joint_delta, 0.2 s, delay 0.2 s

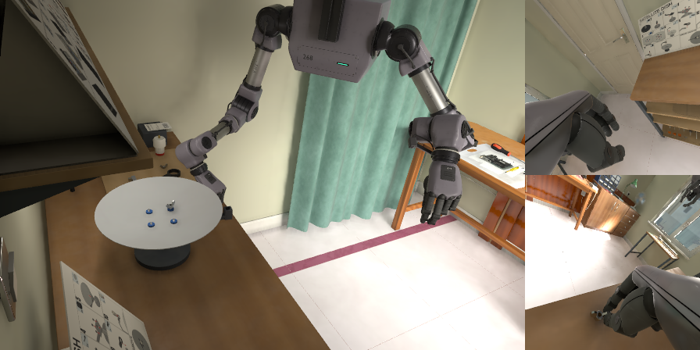R joints -2 13 90 51 -87 -91, 348 -256 19, 0 0 -100, 1 100 0, 0, tips 14 39 124, 21 51 125, 5 43 70, -11 40 62, -27 37 56. L joints -1 43 124 27 -82 33, 461 419 307, 0 0 -100, -98 -20 0, 23, tips 15 -28 124, 22 -66 125, 5 -65 125, -11 -40 66, -27 -38 60. Torso joints 630. Base. Camera 1393 340 857, -80 -32 -50, -42 90 9

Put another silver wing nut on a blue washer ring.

R470499672426442748500t502508498i499492497m500500495r500501495l500501497 L500501500501500500501t500500500i500500500m500500500r500500500l500500500 B500500500
